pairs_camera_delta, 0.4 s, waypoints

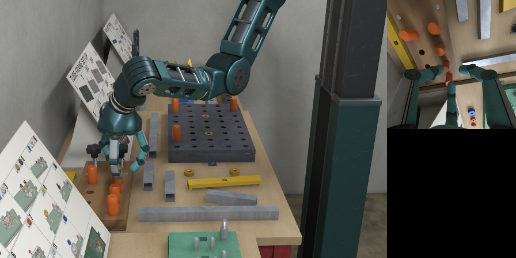R -164 88 1167, -1 93 38, 78 25 -58, 37, tips 0 -27 153, 23 13 152, -23 13 152. Base. Camera 599, 1 -93 -37

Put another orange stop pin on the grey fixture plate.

position x=-14 y=+28 z=-45 rotation rx=-0.2 ry=-1.8 rz=-0.7 grip=+1 thumb thumb_x=+0 thumb_y=+0 thumb_z=+0 index index_x=+1 index_y=+0 index_z=+0 middle middle_x=+0 middle_y=-1 middle_z=+0 | base forward=+0 left=+0 turn_left=+0.0
